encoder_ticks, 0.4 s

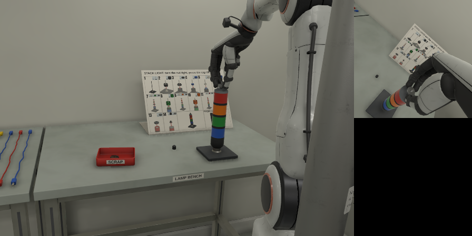R joints 38 6 88 4 65 -55, 583 -295 276, 0 1 -100, 99 -14 0, 17, tips 20 48 176, 34 85 178, 9 86 177, -14 57 86, -30 57 77. Torso joints 389. Camera -215 487 461, 77 -57 -28, -58 -81 4
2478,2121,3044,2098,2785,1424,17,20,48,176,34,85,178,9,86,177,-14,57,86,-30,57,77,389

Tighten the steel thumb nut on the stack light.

2394,2072,3100,1839,2689,1944,2,23,59,173,33,79,176,9,81,176,-15,59,81,-30,59,73,389
